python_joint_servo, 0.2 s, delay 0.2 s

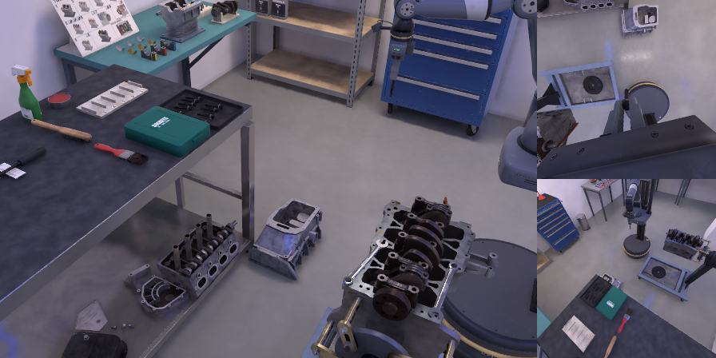R joints -20 36 55 0 88 -168, 555 182 1132, 0 0 -100, 14 -99 0, 13. Torso joints 530. Base. Camera 202 1759 1864, 36 -72 -60, -89 -46 2
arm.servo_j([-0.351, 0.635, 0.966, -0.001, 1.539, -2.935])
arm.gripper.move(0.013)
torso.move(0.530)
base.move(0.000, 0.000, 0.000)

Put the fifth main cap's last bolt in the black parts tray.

arm.servo_j([-0.351, 0.634, 0.967, -0.001, 1.540, -2.935])
arm.gripper.move(0.000)
base.move(0.110, 0.000, 0.001)
